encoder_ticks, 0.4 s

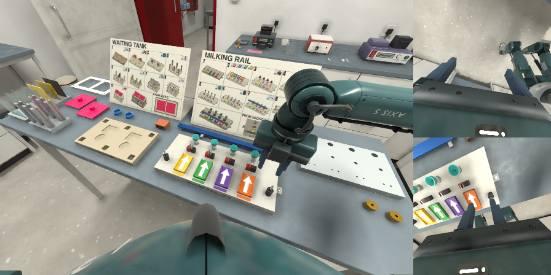R joints 90 50 -86 129 -87 93 108, 343 -162 129, 0 0 -100, -49 -87 0, 34. L joints 94 115 -72 127 -78 109 3, 217 471 206, 0 0 -100, -19 -98 0, 110. Torso joints 401. Base. Head 0 45. Camera 110 0 471, 70 0 -71, 0 -100 0
3072,2614,1074,3512,1053,3110,3282,34,3118,3351,1232,3488,1160,3285,2078,110,401,0,0,2048,2047,2564

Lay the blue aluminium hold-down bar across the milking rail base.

3057,2492,1072,3325,1025,3112,2864,34,3118,3352,1231,3488,1160,3285,2077,110,401,0,0,2048,2047,2564
